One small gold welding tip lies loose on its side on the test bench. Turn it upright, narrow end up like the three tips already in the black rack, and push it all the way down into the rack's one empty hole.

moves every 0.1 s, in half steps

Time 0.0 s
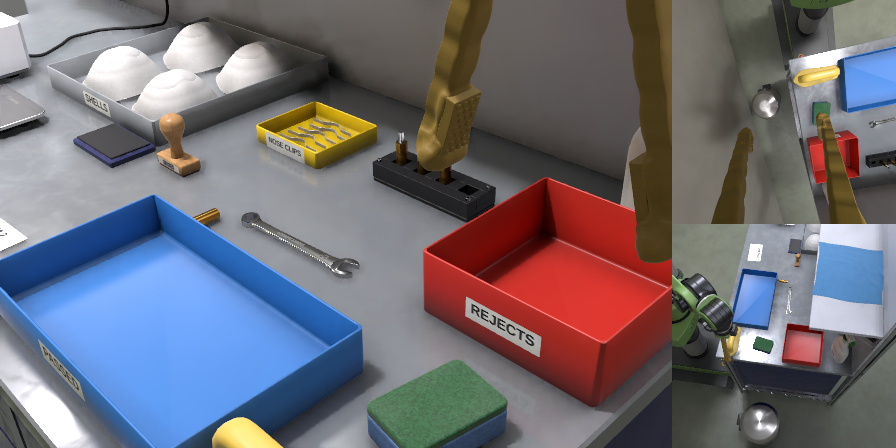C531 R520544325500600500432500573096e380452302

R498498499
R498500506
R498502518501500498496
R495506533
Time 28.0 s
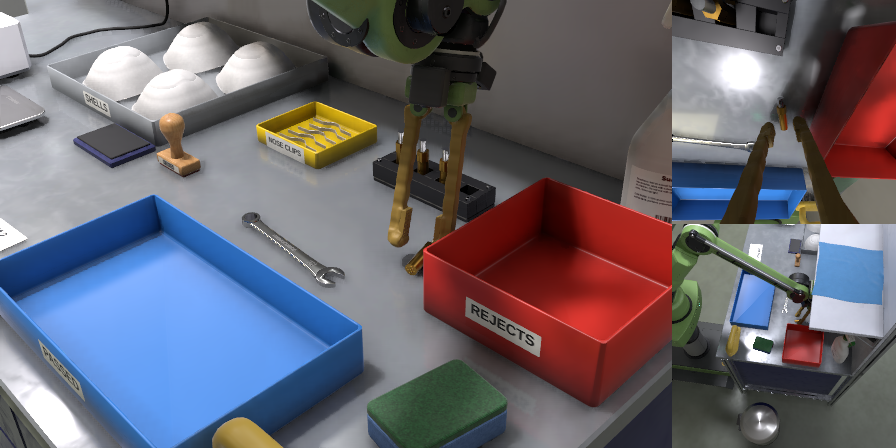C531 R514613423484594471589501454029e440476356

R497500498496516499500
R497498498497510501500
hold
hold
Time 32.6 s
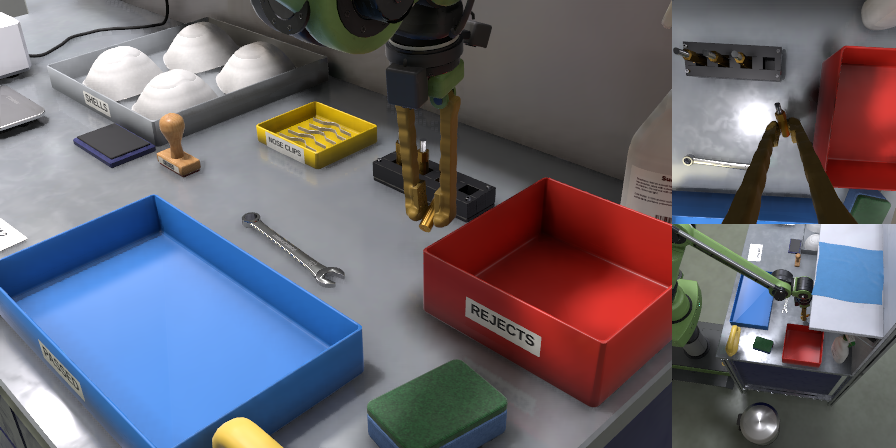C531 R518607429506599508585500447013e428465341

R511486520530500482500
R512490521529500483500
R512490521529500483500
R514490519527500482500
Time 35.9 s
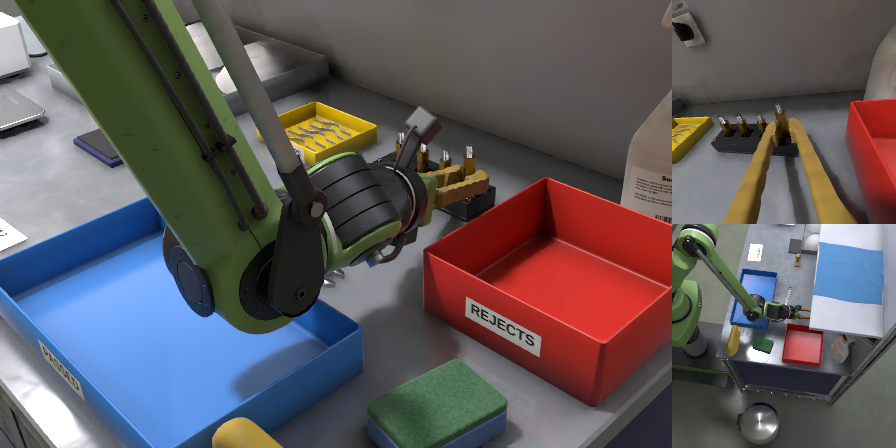C531 R530609450550535579585500447013e443476351

R499502497
R498498499
R499498497
hold
hold
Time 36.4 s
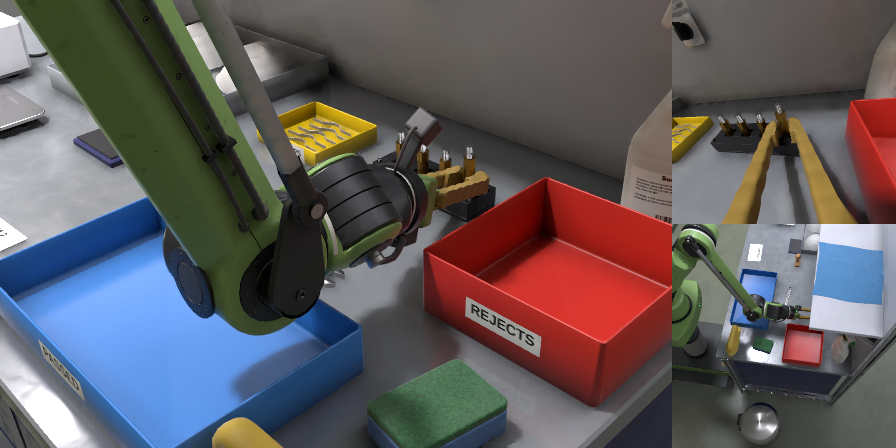C531 R530609450550535579585500447013e444476351

hold
hold
R498498499500500500515
R498496499500500500506
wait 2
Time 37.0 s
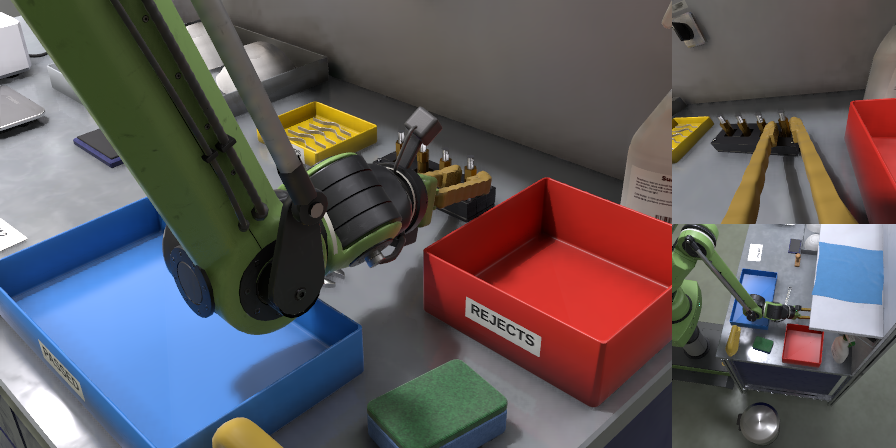C531 R530609450550535579585500447019e443476351

hold
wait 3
R499492497
R499484497
R498476499
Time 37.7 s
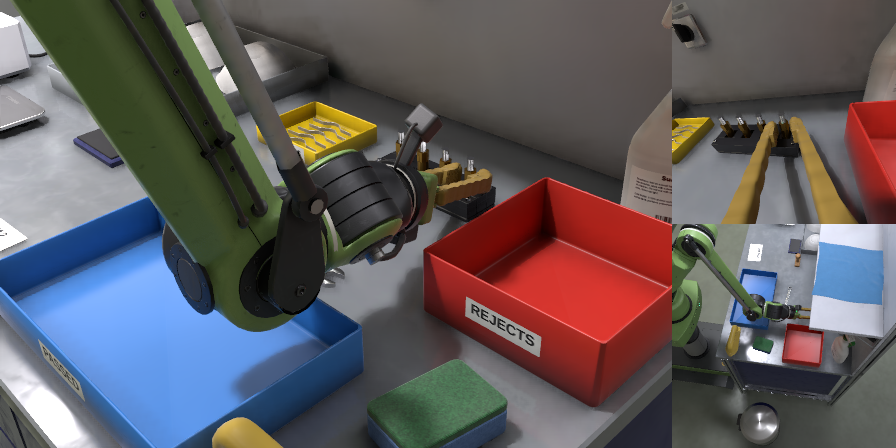C531 R530608450550535579585500447019e443475350

R498472499
R498468499
R500466500
R502468504
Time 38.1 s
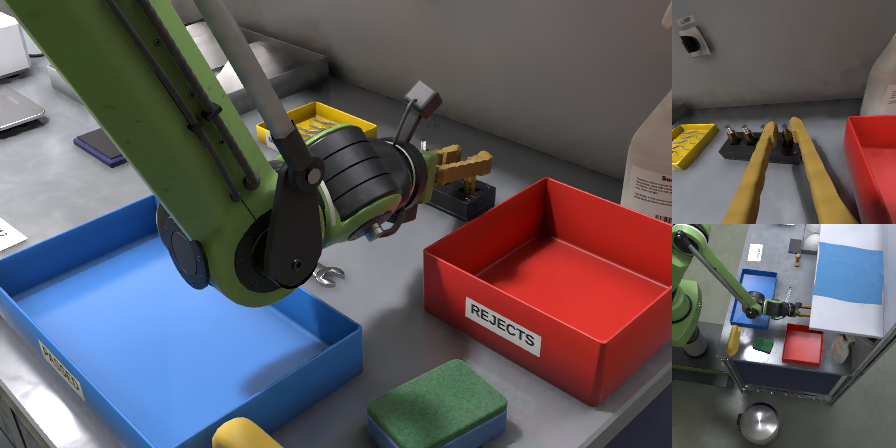C531 R530602450550535579585500447019e438471347

R504472505501500498495
R505480503
R503486502
hold
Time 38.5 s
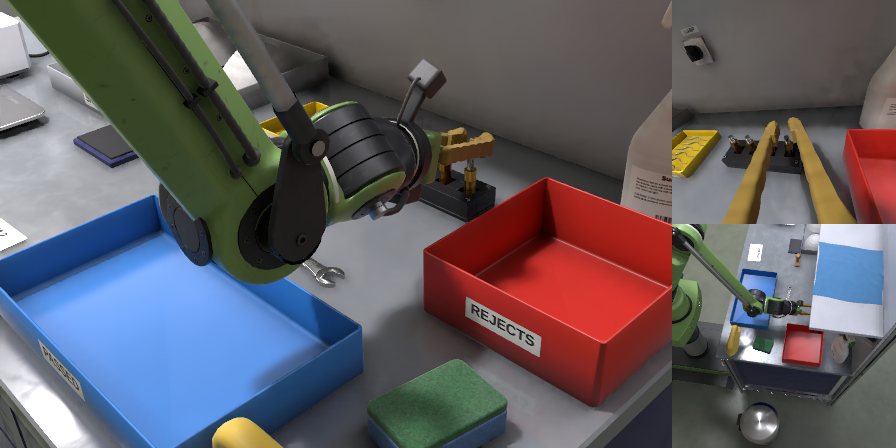C531 R531598451550535579585500447014e436470345

hold
R498498499500500500486
hold
hold
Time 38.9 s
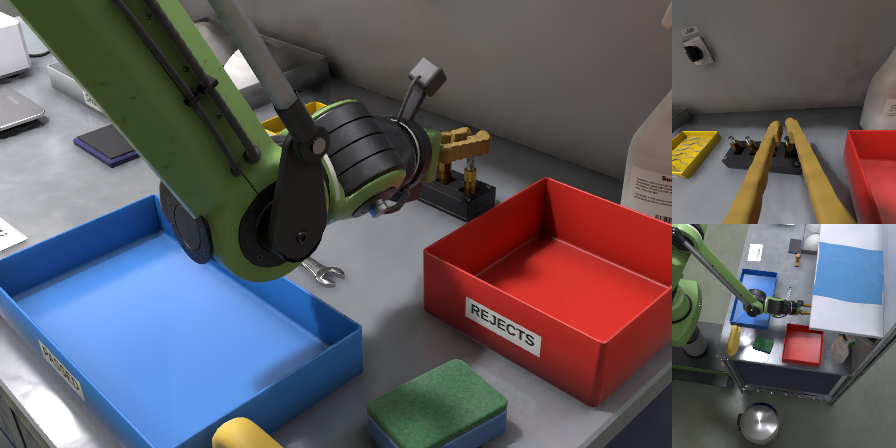C531 R531598452550535579585500447002e436470345

hold
hold
R499496497
hold
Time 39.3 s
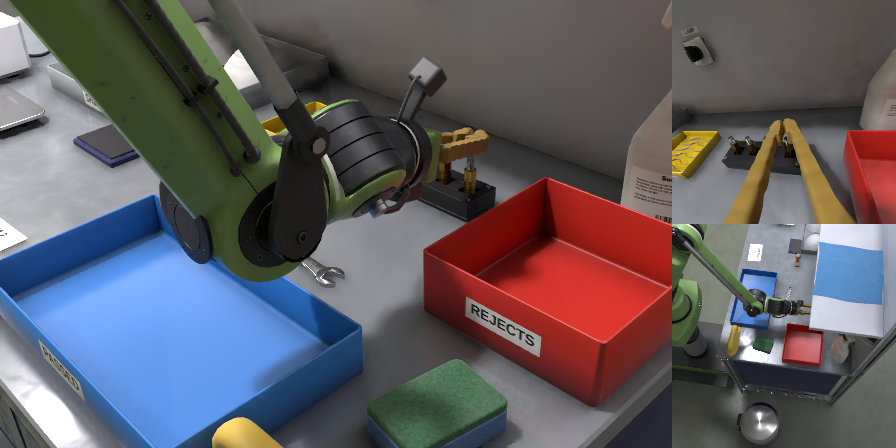C531 R531598451550535579585500447000e436470345

hold
R498498499
hold
R498500499
R498502499
R498504499
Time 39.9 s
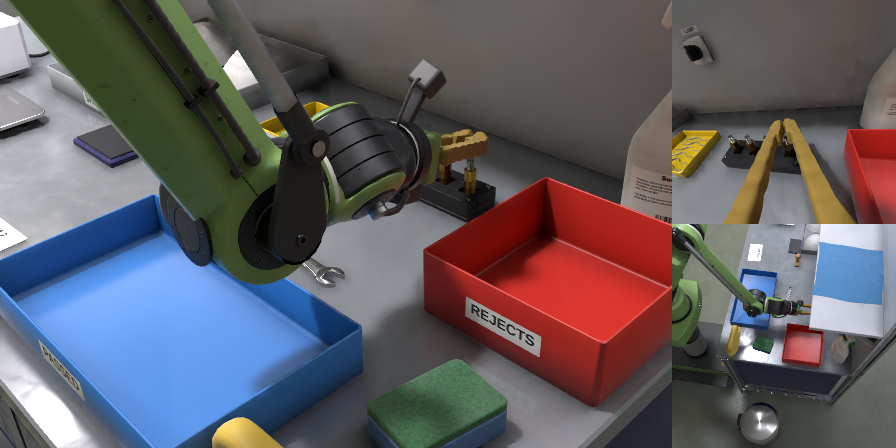C531 R531598451550535579585500447000e436470345

R498504499
R498502499
R498500499
R499500497
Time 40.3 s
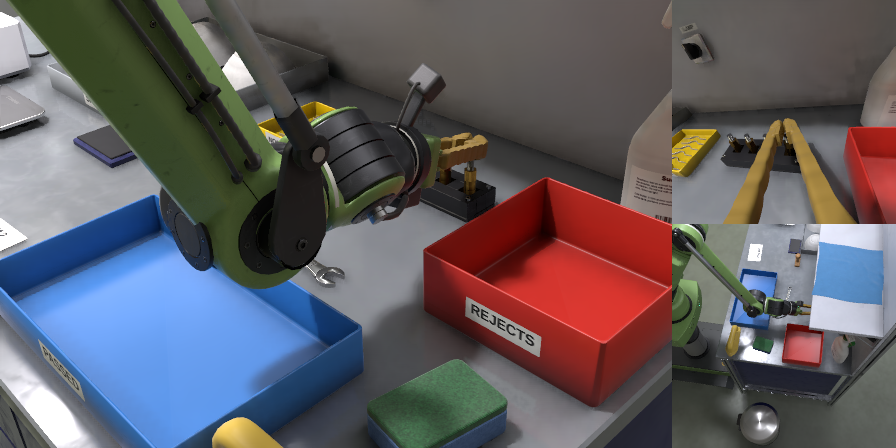C531 R531599451550535579585500447000e437470346

R499502497
R498502499
R499502502
R498498499
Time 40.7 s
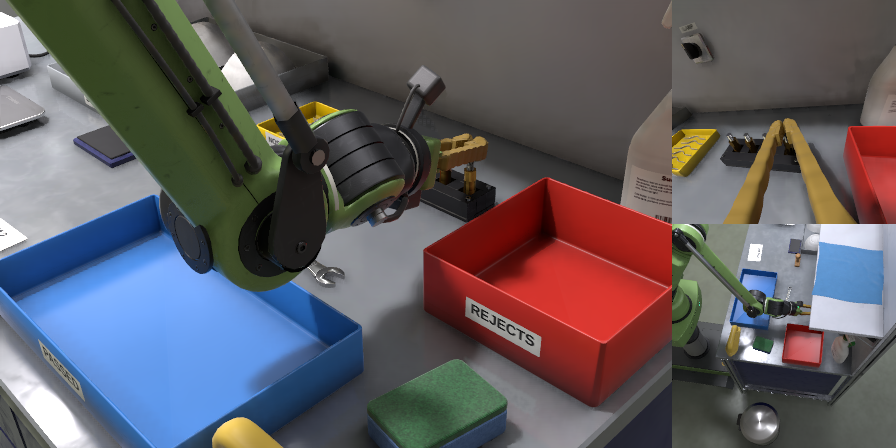C531 R531599451550534579585500447000e437471346

R498498499
hold
R500498500
hold
hold
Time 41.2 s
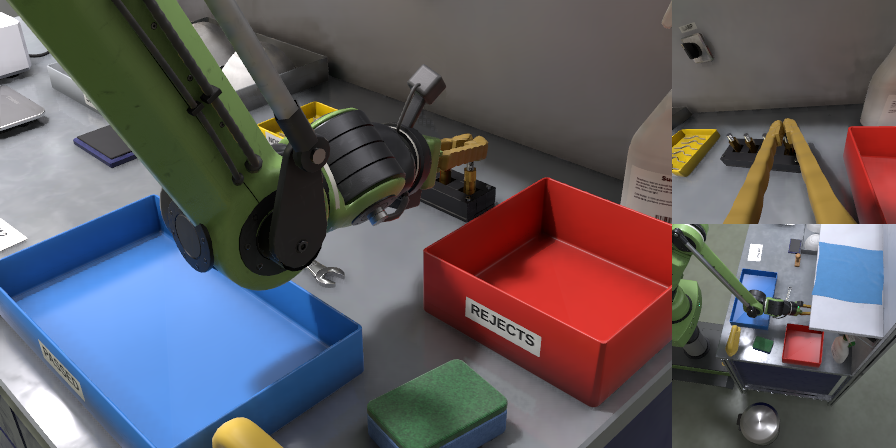C531 R531599451550535579585500447000e437471346

R498492499500500500507
R498484496500500500514
R496476492500500500511
R495470489500500500527
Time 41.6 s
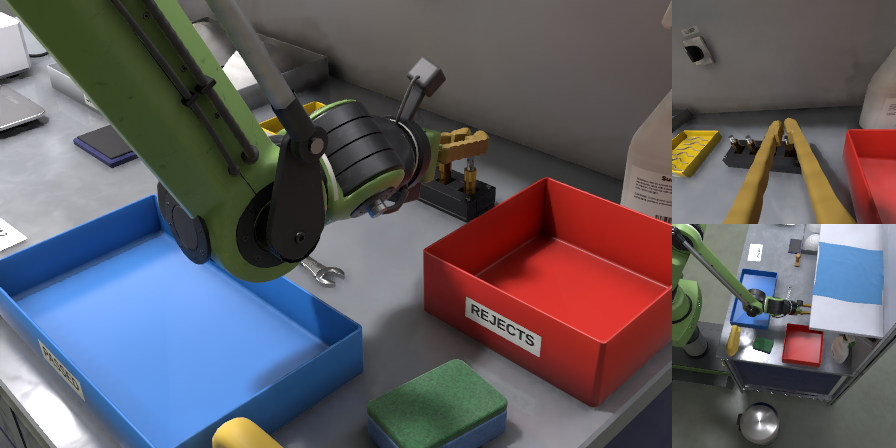C531 R531597451550535579585500447006e435469344

R493462485
R489458480503500499533
R485460475
R482462473501500498539
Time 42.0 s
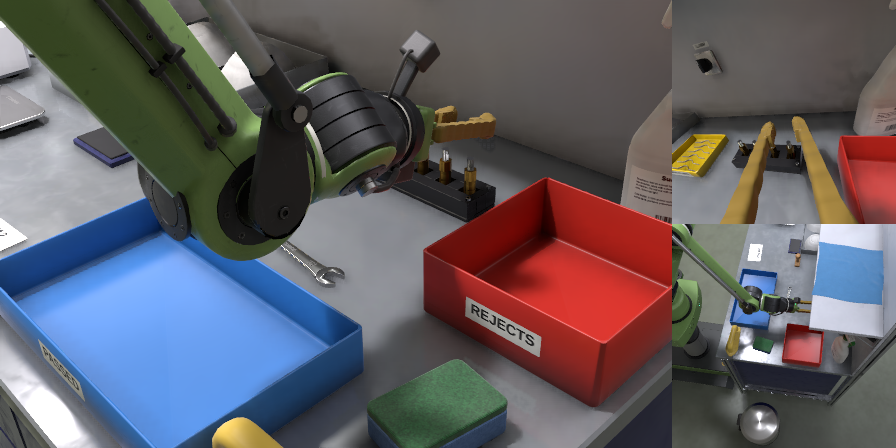C531 R529589447550535579585500447031e429464338

R480464469
R478468465500500500539
R476470464
R476472464500500500533
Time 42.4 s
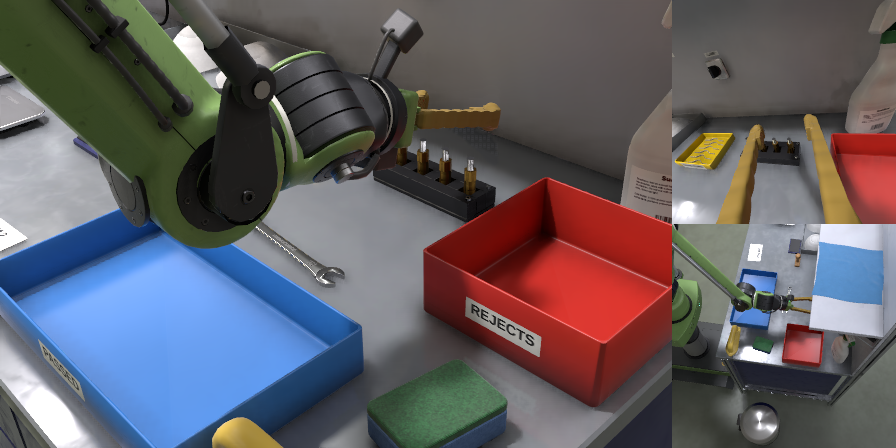C531 R524583440550535579585500447067e421460330

R477476467
R480480472501500498520
R486486478
R491490484
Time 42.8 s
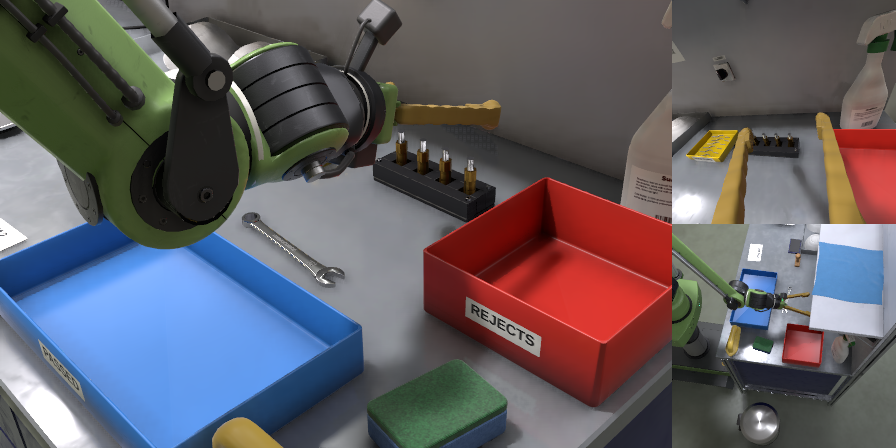C531 R520579435550534579585500447096e415457325

R494494491
hold
hold
hold
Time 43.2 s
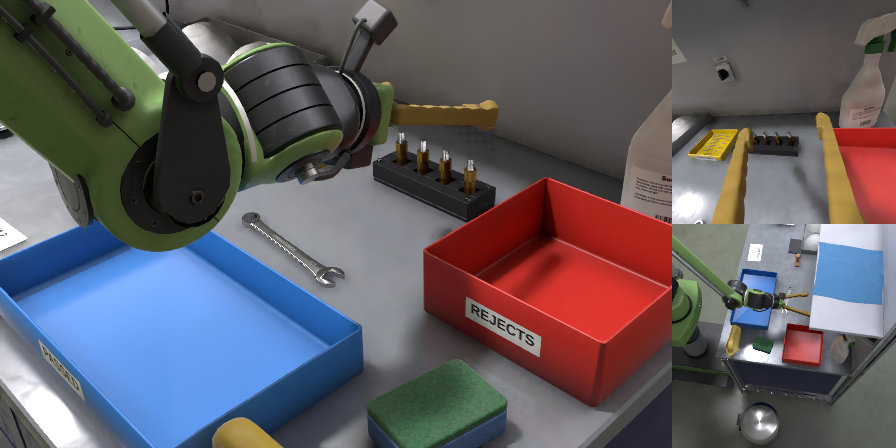C531 R520579434550534579585500447096e415457324

hold
hold
hold
hold
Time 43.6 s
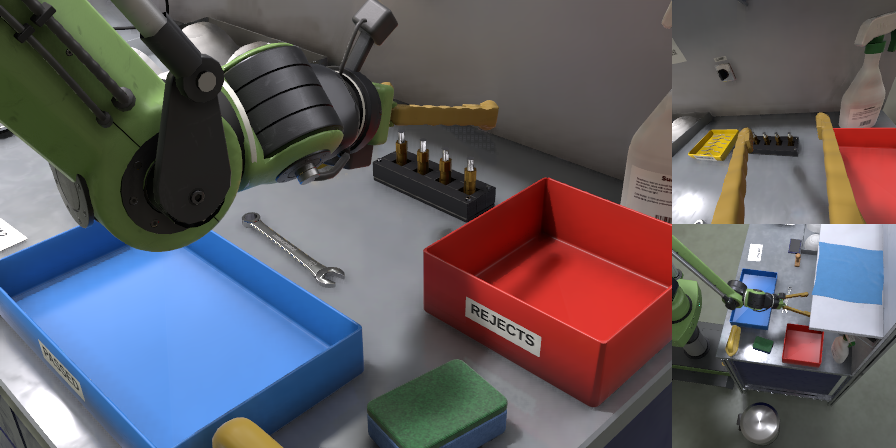C531 R520579434550534579585500447096e415457324

hold
hold
hold
hold
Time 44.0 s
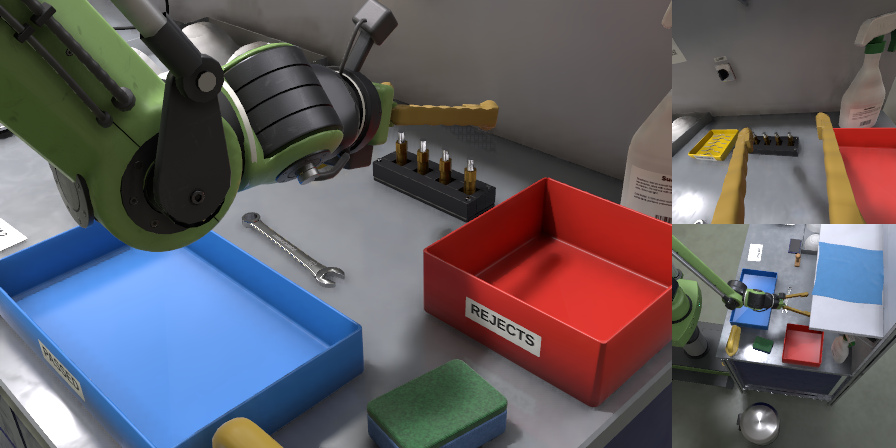C531 R520579434550534579585500447096e415457324

done
